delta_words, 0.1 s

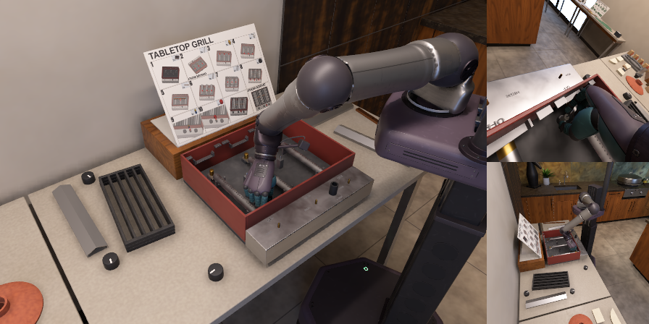R 72 772 742, 12 99 -2, -38 3 -93, 10, tips 15 29 124, 15 64 125, 6 43 74, -10 40 66, -21 39 60. Base. Camera 833, 0 64 77, 100 -1 0

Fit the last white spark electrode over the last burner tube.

R right 1 up 3 tipaway 0 open 2t500500500i500501500m500500500r500500501l500500499 B500500500
